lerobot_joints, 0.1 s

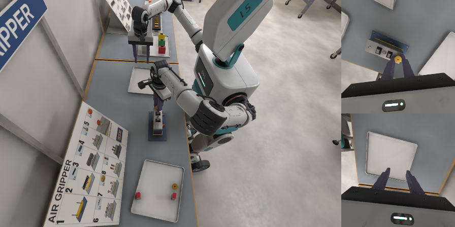R joints 134 52 -115 104 -63 94 -33, 419 -266 1029, 0 0 -100, 99 -17 0, 58. L joints 126 20 -108 106 121 -77 99, 378 44 974, 0 0 -100, 37 -93 0, 25. Torso joints 295. Base. Camera 499 542 1676, -21 -52 -83, -97 22 10
{"right_j1.pos": 133.7, "right_j2.pos": 51.8, "right_j3.pos": -115.0, "right_j4.pos": 104.1, "right_j5.pos": -62.6, "right_j6.pos": 94.5, "right_j7.pos": -32.6, "right_grip.pos": 45, "left_j1.pos": 125.7, "left_j2.pos": 19.9, "left_j3.pos": -108.5, "left_j4.pos": 106.2, "left_j5.pos": 121.3, "left_j6.pos": -77.3, "left_j7.pos": 98.7, "left_grip.pos": 19, "t1.pos": 295.1, "forward.pos": 0.0, "left.pos": 0.0, "turn_left.pos": 0.0}

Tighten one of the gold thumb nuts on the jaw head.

{"right_j1.pos": 133.9, "right_j2.pos": 51.7, "right_j3.pos": -115.0, "right_j4.pos": 104.0, "right_j5.pos": -62.5, "right_j6.pos": 94.6, "right_j7.pos": -32.6, "right_grip.pos": 45, "left_j1.pos": 122.4, "left_j2.pos": 20.8, "left_j3.pos": -104.6, "left_j4.pos": 106.1, "left_j5.pos": 118.6, "left_j6.pos": -80.4, "left_j7.pos": 73.4, "left_grip.pos": 0, "t1.pos": 293.9, "forward.pos": -0.1, "left.pos": 0.0, "turn_left.pos": 0.0}
